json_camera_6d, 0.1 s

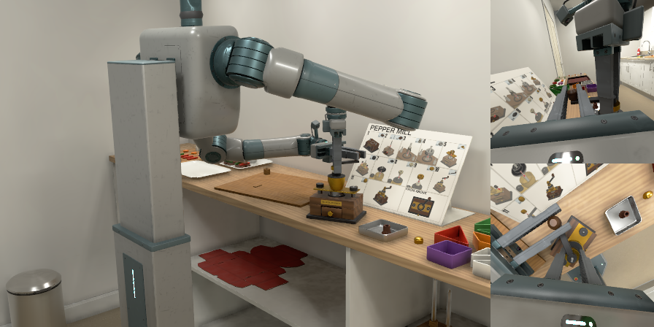R 300 15 1894, 4 98 21, -6 22 -97, 33. L 376 -28 1914, 60 16 -79, -80 16 -58, 22. Base. Camera 607, -3 -97 -22
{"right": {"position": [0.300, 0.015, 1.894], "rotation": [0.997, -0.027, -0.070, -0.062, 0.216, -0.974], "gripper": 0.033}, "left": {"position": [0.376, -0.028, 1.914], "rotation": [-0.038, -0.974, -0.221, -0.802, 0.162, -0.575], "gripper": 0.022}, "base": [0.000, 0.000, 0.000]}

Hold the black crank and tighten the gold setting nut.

{"right": {"position": [0.299, 0.011, 1.894], "rotation": [0.998, -0.016, -0.064, -0.059, 0.222, -0.973], "gripper": 0.018}, "left": {"position": [0.375, -0.031, 1.913], "rotation": [-0.036, -0.975, -0.221, -0.804, 0.160, -0.573], "gripper": 0.009}, "base": [0.000, 0.000, 0.000]}
